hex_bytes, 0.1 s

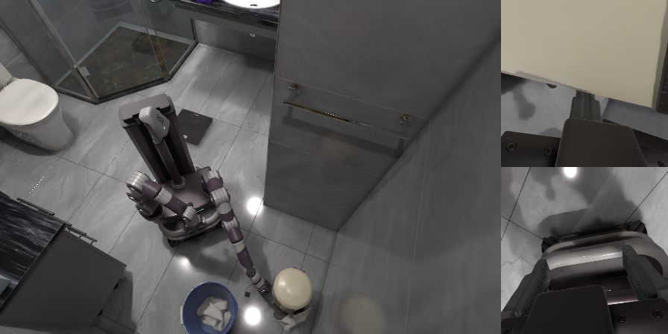R -304 1564 514, 0 100 0, -92 0 -39, 94. L 119 1787 174, 59 52 -62, 13 -81 -57, 0. Camera 1950, 0 87 50, 100 0 0

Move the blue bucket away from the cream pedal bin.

80080080080080080000081A7F87F680C807802FFF
